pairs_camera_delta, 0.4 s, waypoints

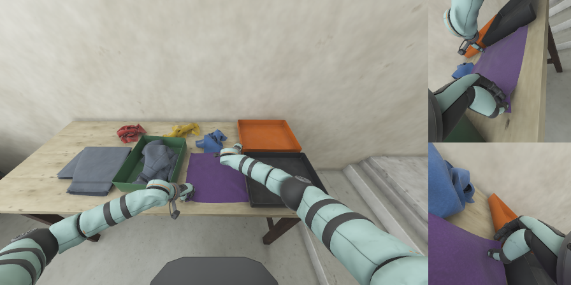R 129 61 808, 17 46 87, 47 -81 34, 22, tips 13 22 104, 18 56 105, 3 57 105. L -112 244 630, 0 72 70, -64 53 -55, 5, tips 13 -32 103, 17 -49 104, 4 -50 104. Base. Head 0 40. Camera 1428, 0 -71 -70

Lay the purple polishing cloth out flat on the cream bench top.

R: position x=+0 y=-3 z=-2 rotation rx=-0.8 ry=-0.9 rz=-0.2 grip=+1 thumb thumb_x=+0 thumb_y=+0 thumb_z=+0 index index_x=+0 index_y=+1 index_z=+0 middle middle_x=+0 middle_y=-1 middle_z=+0 | L: position x=+0 y=+0 z=+0 grip=+7 thumb thumb_x=-1 thumb_y=+5 thumb_z=+2 index index_x=+0 index_y=-3 index_z=+2 middle middle_x=+0 middle_y=-1 middle_z=+1 | base forward=+0 left=+0 turn_left=+0.0
